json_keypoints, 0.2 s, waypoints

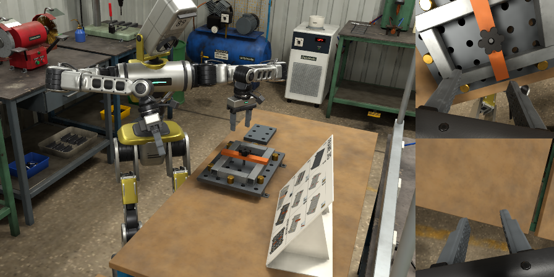R 522 -60 234, 43 20 -88, 90 -14 41, 42. L 288 297 188, 1 0 -100, 33 -94 0, 62. Base. Camera 1787 -296 915, -86 26 -44, 27 96 4
{"right": {"points": [469.8, -83.7, 339.7, 494.1, -55.4, 221.6, 549.8, -64.1, 247.1]}, "left": {"points": [286.5, 296.7, 308.3, 301.2, 258.4, 188.3, 274.1, 335.9, 188.4]}, "base": [0.0, 0.0, 0.000]}

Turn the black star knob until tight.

{"left": {"points": [265.1, 289.2, 325.9, 278.9, 250.9, 205.8, 251.9, 328.4, 206.0]}}
